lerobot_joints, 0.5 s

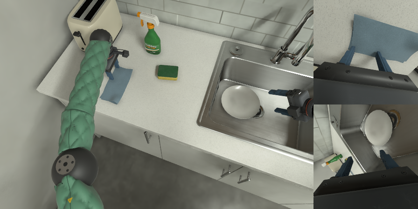R joints 78 98 -92 131 -120 36 -59, 610 -515 987, 69 18 -70, -68 -18 -71, 80. L joints 84 3 -88 30 85 -86 -103, 1078 34 934, -1 0 -100, -76 65 1, 62. Torso joints 690. Camera 441 34 1738, 43 -13 -89, -40 -92 -6
{"right_j1.pos": 78.2, "right_j2.pos": 98.4, "right_j3.pos": -92.3, "right_j4.pos": 130.6, "right_j5.pos": -120.2, "right_j6.pos": 36.2, "right_j7.pos": -58.9, "right_grip.pos": 73, "left_j1.pos": 84.4, "left_j2.pos": 3.0, "left_j3.pos": -87.6, "left_j4.pos": 30.3, "left_j5.pos": 85.5, "left_j6.pos": -86.0, "left_j7.pos": -103.5, "left_grip.pos": 56, "t1.pos": 689.5}

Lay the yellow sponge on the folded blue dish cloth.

{"right_j1.pos": 78.2, "right_j2.pos": 98.4, "right_j3.pos": -92.3, "right_j4.pos": 130.6, "right_j5.pos": -120.0, "right_j6.pos": 36.2, "right_j7.pos": -59.1, "right_grip.pos": 73, "left_j1.pos": 87.2, "left_j2.pos": 3.9, "left_j3.pos": -88.9, "left_j4.pos": 37.3, "left_j5.pos": 87.6, "left_j6.pos": -88.2, "left_j7.pos": -95.5, "left_grip.pos": 65, "t1.pos": 688.6}
